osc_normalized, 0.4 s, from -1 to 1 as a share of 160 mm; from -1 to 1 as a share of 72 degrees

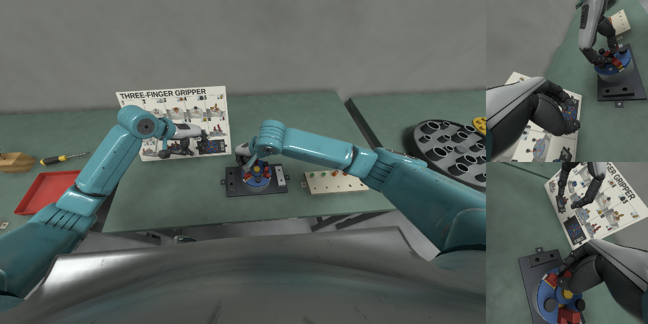R 390 -42 131, -19 -9 -98, 81 54 -21, 10, tips 14 34 124, 24 58 125, 7 60 125. L 461 135 173, 0 0 -100, -64 77 0, 30, tips 15 -24 124, 24 -70 125, 6 -69 125. Base. Camera 96 -5 651, 53 -4 -85, -8 -100 0

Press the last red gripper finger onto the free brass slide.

[-0.039, -0.027, -0.015, 0.045, -0.073, 0.000, 1.00, 0.006, 0.011, 0.001, -0.004, -0.007, 0.000, 0.000, 0.000, 0.000, 0.000, 0.000, 0.000, 0.000, 0.000, 0.000, 0.37, 0.000, 0.000, 0.000, 0.000, 0.000, 0.000, 0.000, 0.000, 0.000, 0.000, 0.000, 0.000]
